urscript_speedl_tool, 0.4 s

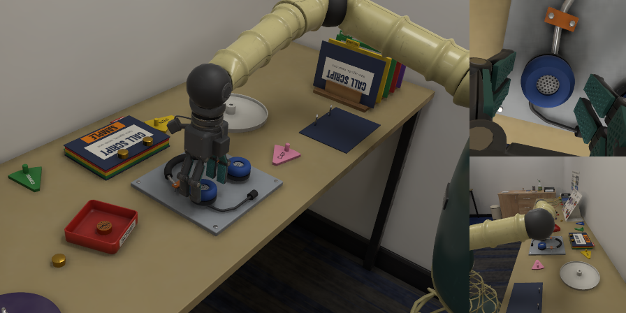R -6 704 970, 1 100 0, 59 -1 81, 78. Base. Camera 761, 5 54 84, 100 -9 0

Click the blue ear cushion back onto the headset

speedl(in_tool([-0.055, 0.001, -0.148, 0.00, 0.00, 0.00]), a=5)
rq_move(78)
set_base([0.000, 0.000, 0.000])
